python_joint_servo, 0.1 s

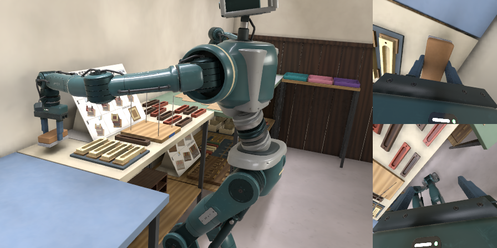R joints 104 86 -81 133 -74 106 -105, 292 -331 232, 1 -2 -100, -42 -91 1, 110. L joints 78 42 -81 56 82 -86 -62, 582 373 55, -1 0 -100, 97 26 -1, 49. Torso joints 363. Base. Camera -401 1114 493, 47 -83 -30, -86 -51 6
right.servo_j([1.817, 1.493, -1.412, 2.327, -1.288, 1.855, -1.831])
right.gripper.move(0.110)
left.servo_j([1.356, 0.736, -1.412, 0.971, 1.438, -1.500, -1.082])
left.gripper.move(0.049)
torso.move(0.363)
base.move(0.000, 0.000, 0.000)

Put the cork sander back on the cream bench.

left.servo_j([1.357, 0.693, -1.409, 0.874, 1.431, -1.485, -1.130])
left.gripper.move(0.036)
